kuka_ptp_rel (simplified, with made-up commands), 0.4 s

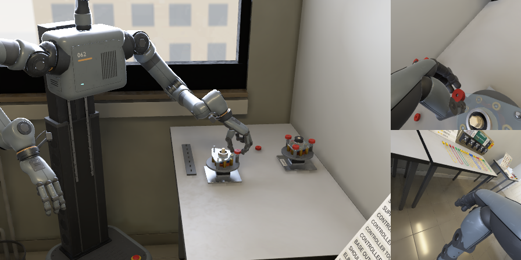R joints -10 116 -38 124 6 -15 102, 442 -405 158, 0 0 -100, 100 0 0, 96, tips 17 -13 122, 29 106 123, 6 107 125, -18 107 121. L joints 7 39 -20 107 7 -81 66, 557 342 114, -1 -1 -100, -81 -59 1, 27, tips 17 -26 123, 26 -69 124, 6 -70 124, -13 -40 66. Torso joints 740. Base. Camera 1541 -894 883, -64 65 -40, 71 71 1

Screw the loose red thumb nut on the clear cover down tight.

R: PTP_REL {A1 0.24, A2 0.19, A3 -0.28, A4 0.16, A5 -0.41, A6 -0.04, A7 0.48}
L: PTP_REL {A1 4.65, A2 -7.30, A3 -0.20, A4 -6.02, A5 -8.04, A6 -12.65, A7 15.01}
L: GRIP(5.7)
L: SET_thumb({thumb_x 1.2, thumb_y -12.5, thumb_z -2.1})
L: SET_index({index_x -0.1, index_y 6.4, index_z -1.2})
L: SET_middle({middle_x 0.0, middle_y 5.6, middle_z -1.2})
L: SET_ring({ring_x -0.1, ring_y -0.4, ring_z -5.7})
